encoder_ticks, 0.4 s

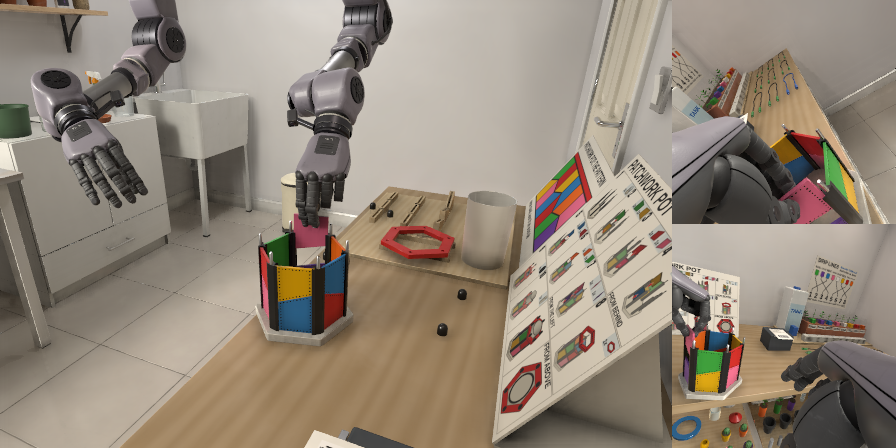R joints -7 -5 76 -124 63 111, 349 12 182, -16 43 -89, 63 73 24, 96, tips 15 -12 123, 26 105 124, 5 106 125, -16 106 122, -40 102 103. L joints -36 3 106 -11 -30 22, 267 303 153, 7 -1 -100, -98 -19 -7, 0, tips 15 -39 124, 21 -53 125, 5 -52 125, -12 -43 56, -28 -40 51. Torso joints 732. Base. Camera 865 598 426, -85 -35 -39, -39 92 2
1971,1996,2913,640,2769,3308,96,15,-12,123,26,105,124,5,106,125,-16,106,122,-40,102,103,1636,2086,3258,1927,1705,2293,0,15,-39,124,21,-53,125,5,-52,125,-12,-43,56,-28,-40,51,732,0,0,2048

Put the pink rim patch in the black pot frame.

1971,1996,2913,641,2769,3308,96,15,-12,123,26,105,124,5,106,125,-16,106,122,-40,102,103,1645,2085,3230,1922,1724,2299,0,17,-53,118,20,-45,121,5,-47,123,-12,-44,56,-27,-39,51,732,0,0,2048
